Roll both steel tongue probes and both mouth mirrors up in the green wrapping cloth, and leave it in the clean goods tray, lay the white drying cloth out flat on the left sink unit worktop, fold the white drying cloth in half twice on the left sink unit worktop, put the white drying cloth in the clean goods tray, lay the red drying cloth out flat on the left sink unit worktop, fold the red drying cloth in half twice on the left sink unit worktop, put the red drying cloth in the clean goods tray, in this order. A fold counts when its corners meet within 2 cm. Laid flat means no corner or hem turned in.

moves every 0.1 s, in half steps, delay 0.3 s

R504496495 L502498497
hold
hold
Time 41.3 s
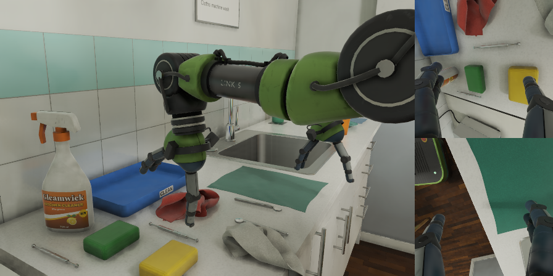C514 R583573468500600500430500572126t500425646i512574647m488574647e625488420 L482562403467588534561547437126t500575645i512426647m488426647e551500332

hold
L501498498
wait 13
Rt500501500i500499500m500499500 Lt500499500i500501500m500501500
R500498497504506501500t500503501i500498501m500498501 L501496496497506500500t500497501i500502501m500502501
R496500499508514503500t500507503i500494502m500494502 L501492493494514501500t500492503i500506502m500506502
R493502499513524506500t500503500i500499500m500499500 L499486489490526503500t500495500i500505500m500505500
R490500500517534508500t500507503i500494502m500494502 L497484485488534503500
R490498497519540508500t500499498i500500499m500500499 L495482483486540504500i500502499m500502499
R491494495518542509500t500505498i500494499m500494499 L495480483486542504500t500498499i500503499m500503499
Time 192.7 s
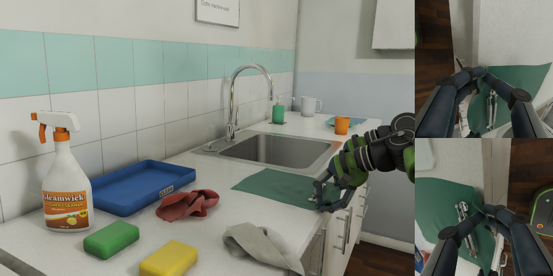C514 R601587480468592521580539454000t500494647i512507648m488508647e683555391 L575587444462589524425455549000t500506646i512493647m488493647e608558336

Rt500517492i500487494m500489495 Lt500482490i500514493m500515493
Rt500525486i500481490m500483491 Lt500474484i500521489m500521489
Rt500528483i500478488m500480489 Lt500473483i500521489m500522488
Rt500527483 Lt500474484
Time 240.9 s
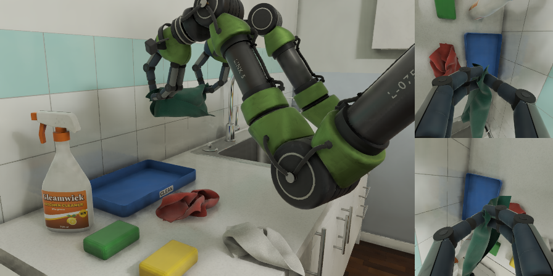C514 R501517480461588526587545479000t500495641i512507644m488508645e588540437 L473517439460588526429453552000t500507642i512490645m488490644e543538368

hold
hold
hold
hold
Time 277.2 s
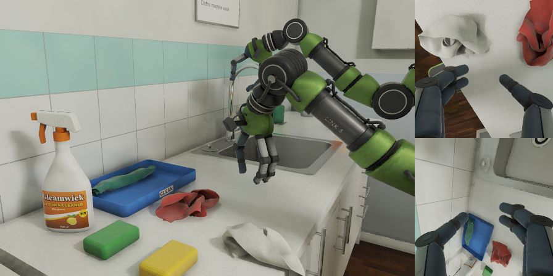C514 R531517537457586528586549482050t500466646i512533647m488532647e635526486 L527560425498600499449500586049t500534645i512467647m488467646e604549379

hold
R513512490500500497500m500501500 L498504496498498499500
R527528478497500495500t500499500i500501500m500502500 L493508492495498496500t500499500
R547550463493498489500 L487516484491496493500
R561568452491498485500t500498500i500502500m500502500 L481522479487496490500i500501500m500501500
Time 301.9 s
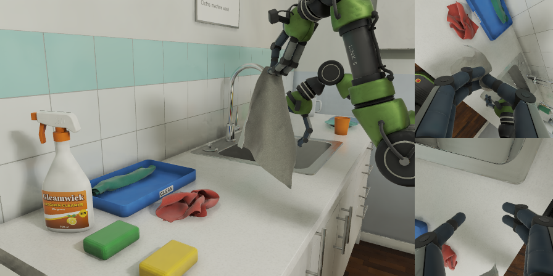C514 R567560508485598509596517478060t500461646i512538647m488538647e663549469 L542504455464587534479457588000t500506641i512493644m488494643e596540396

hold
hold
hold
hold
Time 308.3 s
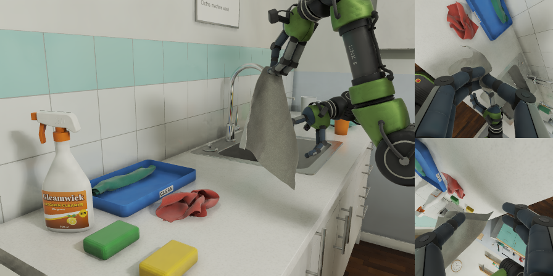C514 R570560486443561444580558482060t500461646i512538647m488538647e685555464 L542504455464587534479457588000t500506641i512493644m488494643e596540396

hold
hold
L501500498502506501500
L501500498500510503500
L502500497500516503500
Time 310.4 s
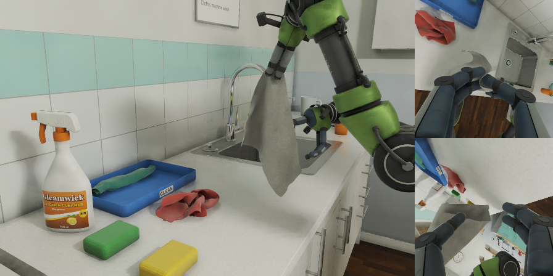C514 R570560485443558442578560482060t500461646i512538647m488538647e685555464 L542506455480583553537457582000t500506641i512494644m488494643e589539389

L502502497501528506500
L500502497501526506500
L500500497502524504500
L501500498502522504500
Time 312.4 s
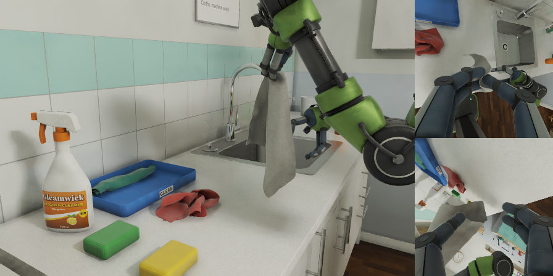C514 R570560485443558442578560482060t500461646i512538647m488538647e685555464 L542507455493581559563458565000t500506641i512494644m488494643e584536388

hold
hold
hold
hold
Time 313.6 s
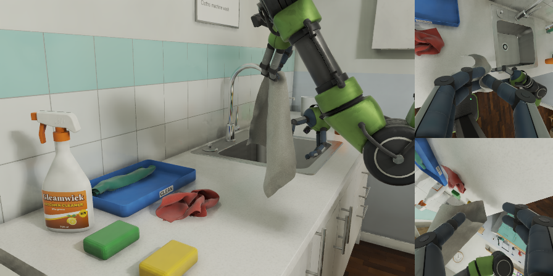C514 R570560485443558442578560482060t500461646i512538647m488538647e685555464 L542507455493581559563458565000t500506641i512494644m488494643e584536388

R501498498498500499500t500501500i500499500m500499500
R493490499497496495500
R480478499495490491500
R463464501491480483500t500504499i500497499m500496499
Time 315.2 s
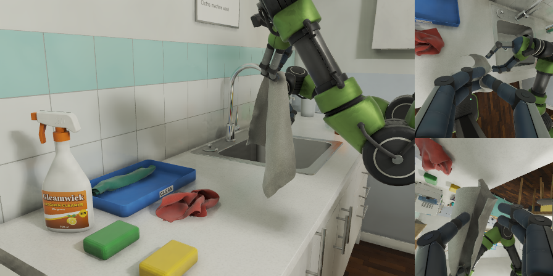C514 R550542485488557419596528506045t500469646i512531647m488530647e646535487 L542507455493581559563458565000t500506641i512494644m488494643e584536388

hold
R502504494t500503500i500498500m500498500
R503510487t500507498i500495499m500495499
R503518477t500502500i500498500m500498500
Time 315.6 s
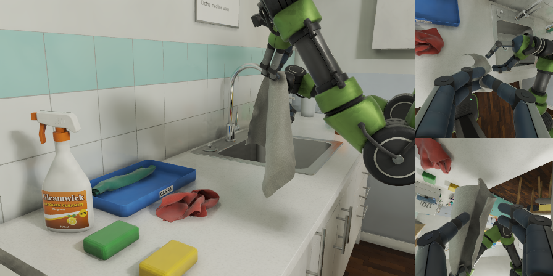C514 R550541485489557418596528506045t500469646i512531647m488530647e646535487 L542507455493581559563458565000t500506641i512494644m488494643e584536388

R505522471502502501500t500508498i500494499m500493499
R506526467t500501501i500498501m500497501
R506526467t500503500i500497500m500497500
R504522465t500509498i500492498m500493498
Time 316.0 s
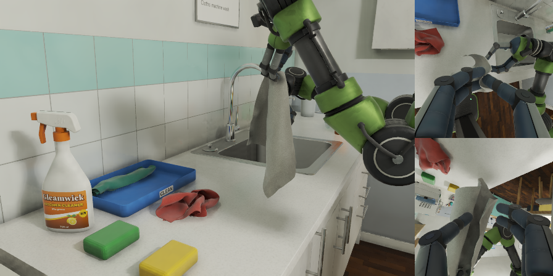C514 R550544482488557419596528506037t500473645i512528646m488527646e647536485 L542507455493581559563458565000t500506641i512494644m488494643e584536388

R504520465t500501500i500499500m500498500
R504516465t500503499i500497499m500496499
R505514468t500496502i500502501m500502501
R504512472
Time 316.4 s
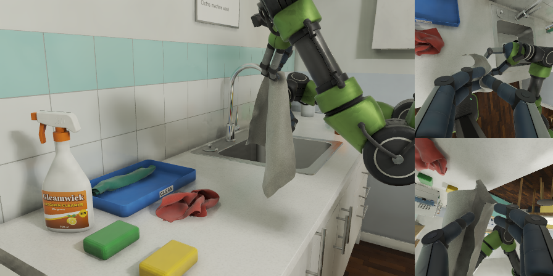C514 R551548476488557419596528506024t500480644i512522645m488521645e649539482 L542507455493581559563458565000t500506641i512494644m488494643e584536388

R503508477t500497501i500501501
hold
R503502492
hold
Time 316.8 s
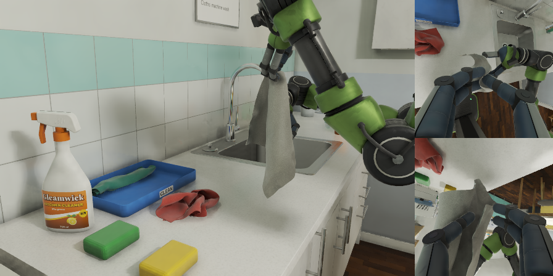C514 R551550472488557419596528506029t500476646i512523646m488522646e651540479 L542507455493581559563458565000t500506641i512494644m488494643e584536388

hold
hold
hold
hold
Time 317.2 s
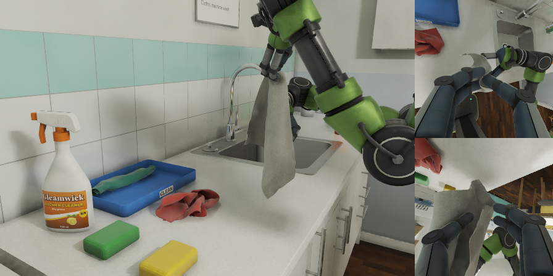C514 R551551471488557419596528506030t500476645i512523647m488522646e651541479 L542507455493581559563458565000t500506641i512494644m488494643e584536388

hold
hold
hold
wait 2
R501496498501500498500t500505500i500495500m500496500
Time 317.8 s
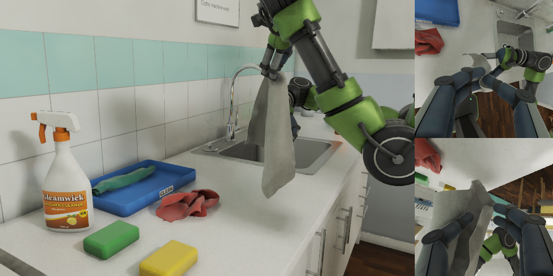C514 R551551471488557419596528506030t500476645i512523647m488522646e651541479 L542507455493581559563458565000t500506641i512494644m488494643e584536388

R498496499t500509500i500491500m500491500
R497494498t500512500i500488500m500489500
R497494498500498500500t500503499i500497499m500497499
Rt500511496i500491497m500492497
Rt500501500i500498500m500499500
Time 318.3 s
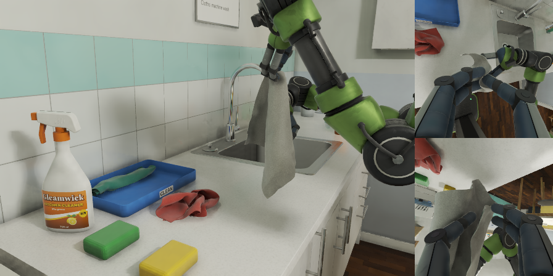C514 R551550471488558419596528506016t500483645i512517647m488516647e650540479 L542507455493581559563458565000t500506641i512494644m488494643e584536388

Rt500510497i500492498m500493498
Rt500498502i500500501m500501501
Rt500501502i500497501m500498501
Rt500500503m500499502
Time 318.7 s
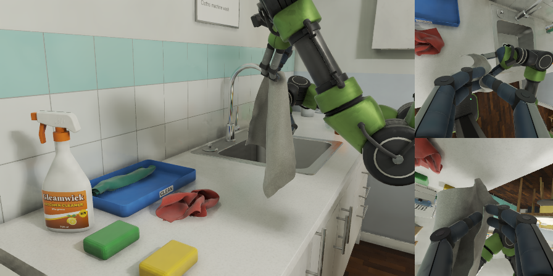C514 R550550471489558419596528507005t500489644i512511646m488511645e650540479 L542507455493581559563458565000t500506641i512494644m488494643e584536388

Rt500503501i500497501
Rt500505500i500495500m500496500
Rt500506500i500495500m500495500
Rt500506500i500494500m500495500
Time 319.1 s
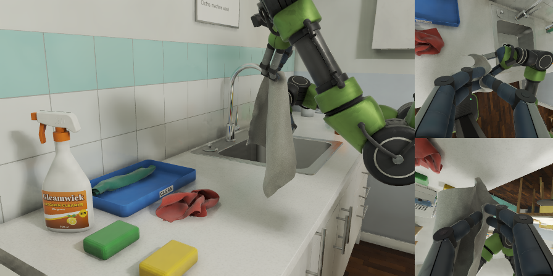C514 R550550471489558419596528507001t500491646i512508647m488510647e650540479 L542507455493581559563458565000t500506641i512494644m488494643e584536388

Rt500506499i500493499m500494499
Rt500503498m500493499
Rt500507497i500494497m500495498
Rt500516492i500487494m500489495
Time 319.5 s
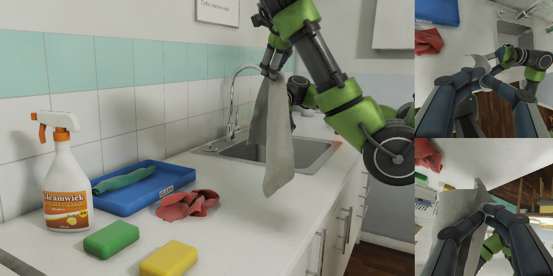C514 R550550471489558419596528507000t500493647i512507648m488507648e650540479 L542507455493581559563458565000t500506641i512494644m488494643e584536388

Rt500525486i500481490m500483491
Rt500528483i500478488m500480489
Rt500526484
hold
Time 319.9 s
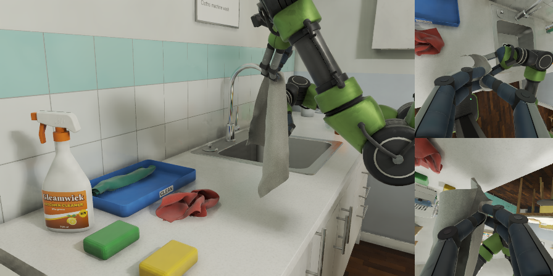C514 R550550471489558419596528507000t500495646i512505648m488505647e650540479 L542507455493581559563458565000t500506641i512494644m488494643e584536388

hold
hold
hold
hold
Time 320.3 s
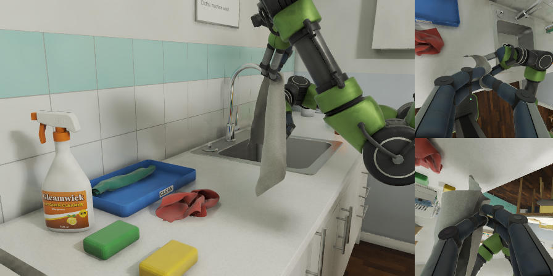C514 R550550471489558419596528507000t500496645i512505647m488505647e650540479 L542507455493581559563458565000t500506641i512494644m488494643e584536388

hold
hold
hold
hold
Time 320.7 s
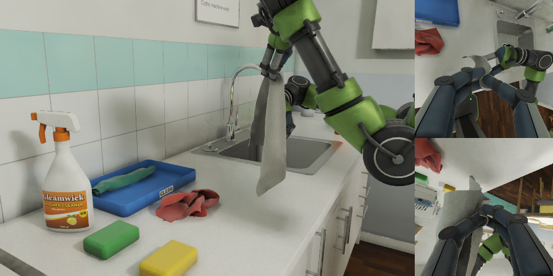C514 R550550471489558419596528507000t500496645i512504647m488505647e650540479 L542507455493581559563458565000t500506641i512494644m488494643e584536388

hold
hold
hold
hold
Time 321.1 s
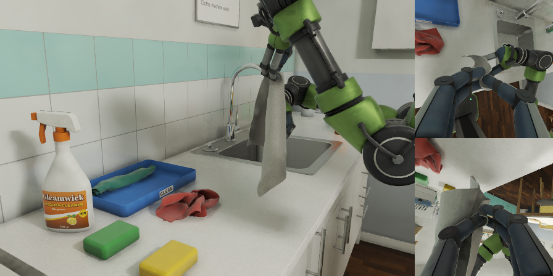C514 R550550471489558419596528507000t500496645i512504647m488505647e650540479 L542507455493581559563458565000t500506641i512494644m488494643e584536388

hold
hold
hold
hold
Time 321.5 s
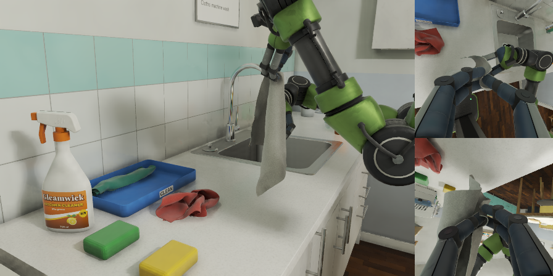C514 R550550471489558419596528507000t500496645i512504647m488505647e650540479 L542507455493581559563458565000t500506641i512494644m488494643e584536388

hold
hold
hold
hold
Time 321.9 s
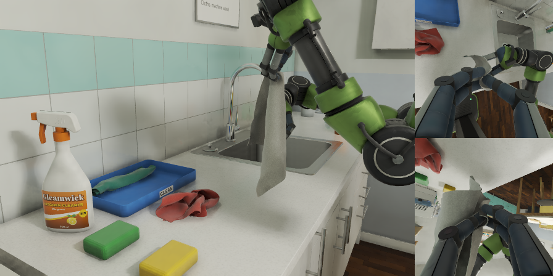C514 R550550471489558419596528507000t500496645i512504647m488505647e650540479 L542507455493581559563458565000t500506641i512494644m488494643e584536388

hold
hold
hold
hold
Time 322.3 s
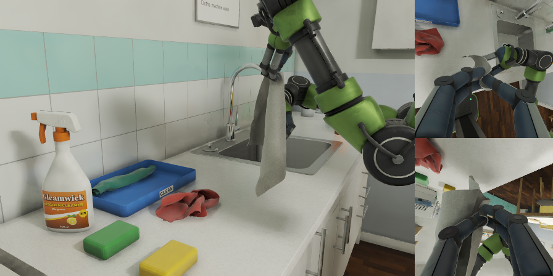C514 R550550471489558419596528507000t500496645i512504647m488505647e650540479 L542507455493581559563458565000t500506641i512494644m488494643e584536388

hold
R510492503504500501500 L505496497497496498500
R517486508512500501500 L508494493492492497500
R526480513516498502500 L511492493491486495500
R529476515520498503500 L513492493489484494500
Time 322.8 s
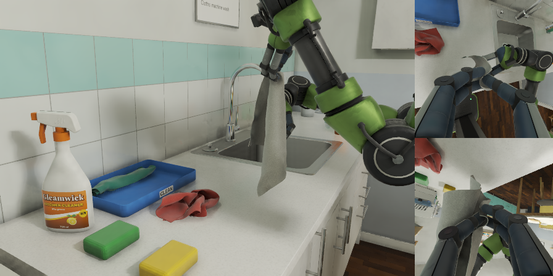C514 R550550471489558419596528507000t500496645i512504647m488505647e650540479 L542507455493581558563458566000t500506641i512494644m488494643e584536388

R534472519523498503500 L516492492488482493500
R536470519526498503500 L516492492488480493500
R538468520528500504500 L517494491488478493500
R539466521530500504500 L517496491487476490500
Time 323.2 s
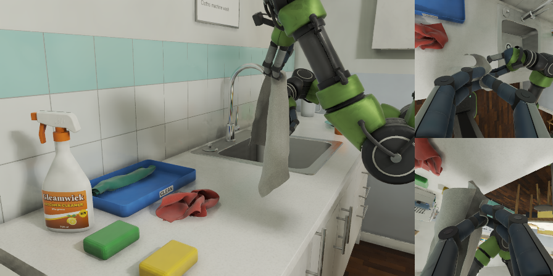C514 R554547473488566426595528510000t500496645i512504647m488505647e651541479 L544506453491585553556460573000t500506641i512494644m488494643e584536389

R541464522530500504500 L520496491487474490500
R544462522530502504500 L522498492487472490500
R544462522530504504500 L522502492489472491500
R547462522532504505500 L522504492489470491500
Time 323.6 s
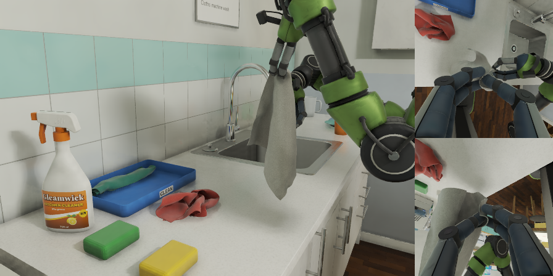C514 R560542477487577438595528515000t500496645i512504647m488505647e653542479 L546505452489589545544463582000t500506641i512494644m488494643e584536391

R545462520533506503500 L523508493489470491500
R546464519533506503500 L525510494489468491500
R545466518532508502500 L525514494492468491500
R545468518530510504500 L525518497492468491500
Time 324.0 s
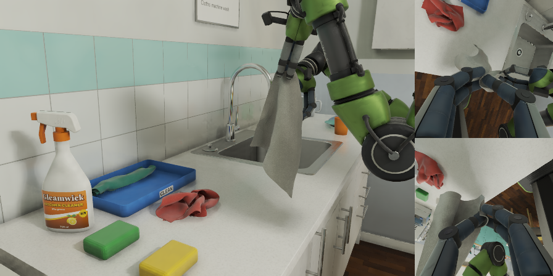C514 R567536481484586453595527517000t500497645i512504647m488505647e655543478 L549506451487592537528467590000t500506641i512494644m488494643e587536393

R543468516530510504500 L525522497493468492500
R542470515528512504500 L527524498495468493500
R540472514528512504500 L527526498496468492500
R540474511526514503500 L527526498498470493500
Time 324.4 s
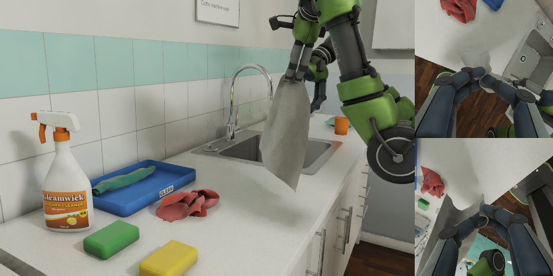C514 R574531484480593469595526517000t500497645i512504647m488505647e657545476 L553509450485594530509471595000t500506641i512494644m488494643e591539394

R538476510525514504500 L526528500499470494500
R537478509523514503500 L524530501499472494500
R532480508522514505500 L526530503499472494500
R531482506519514505500 L525528504501474496500
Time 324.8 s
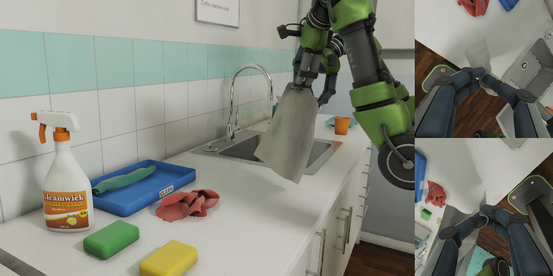C514 R580527487476596485596526514000t500497645i512504647m488505647e658546474 L557514450484595526491472596000t500506641i512494644m488494643e598542394

R529484505518514504500 L525528504502476497500
R526486505515514504500 L523526503502478497500
R523488503513512503500 L522522502502480497500
R520490503510512503500 L519518502501482498500
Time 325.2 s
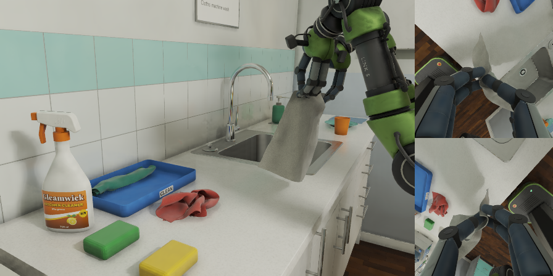C514 R585524489473596498596527509000t500497645i512504647m488505647e660547472 L560519450483596524476473593000t500506641i512494644m488494643e605546392

R514492501 L512512501501488498500
hold
L503502500
hold
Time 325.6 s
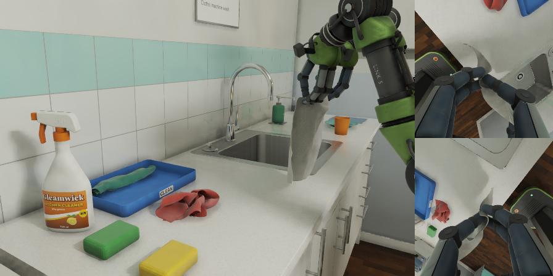C514 R588523490472596506596528504000t500497645i512504647m488505647e662548470 L563522451482596523466472590000t500506641i512494644m488494643e609548391

hold
hold
hold
hold
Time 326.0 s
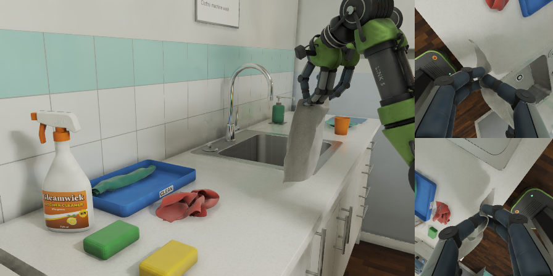C514 R588522490472596506596528504000t500497645i512504647m488505647e662548470 L563523451482596523465472590000t500506641i512494644m488494643e610548390

hold
hold
hold
hold
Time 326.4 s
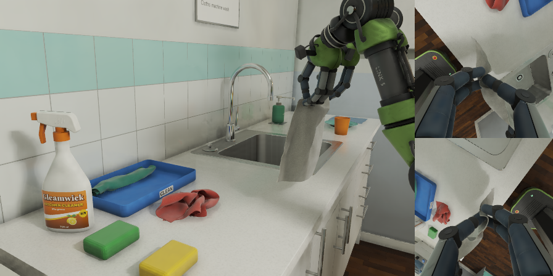C514 R589522490472596506596528504000t500497645i512504647m488505647e662548470 L563522451482596523465472590000t500506641i512494644m488494643e610548390

hold
hold
hold
hold
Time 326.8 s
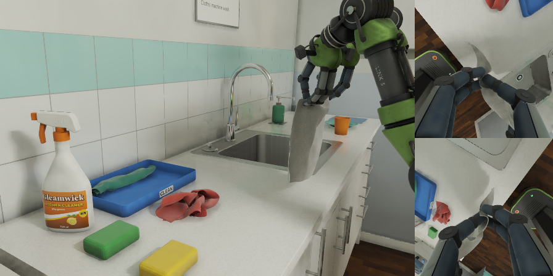C514 R589522490472596506596528504000t500497645i512504647m488505647e662548470 L563522451482596523465472590000t500506641i512494644m488494643e610548390

hold
hold
hold
hold
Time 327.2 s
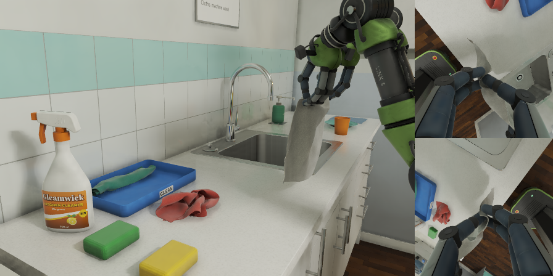C514 R589522490472596506596528504000t500497645i512504647m488505647e662548470 L563522451482596523465472590000t500506641i512494644m488494643e610548390

hold
hold
B494498500
B481494501
B469490501
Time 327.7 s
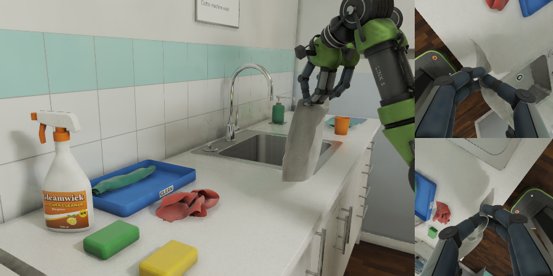C514 R589522490472596506596528504000t500497645i512504647m488505647e662548470 L563522451482596523465472590000t500506641i512494644m488494643e610548390

B466490501
B473492500
hold
hold
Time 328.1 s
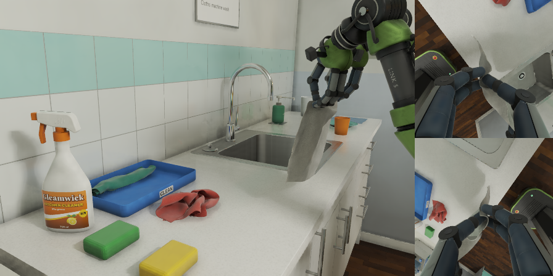C514 R599522486472596506596528504000t500497645i512504647m488505647e673548467 L574522447482596523465472589000t500506641i512494644m488494643e621548387

hold
hold
hold
hold
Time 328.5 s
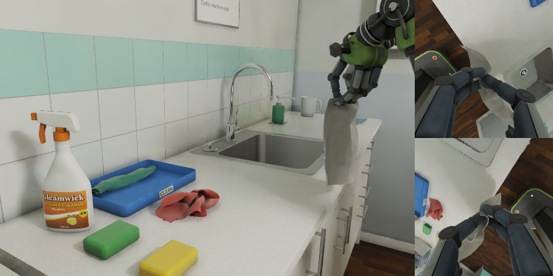C514 R602522486472596506596528504000t500497645i512504647m488505647e676548466 L577523447482596523465472590000t500506641i512494644m488494643e624548386

hold
hold
hold
hold
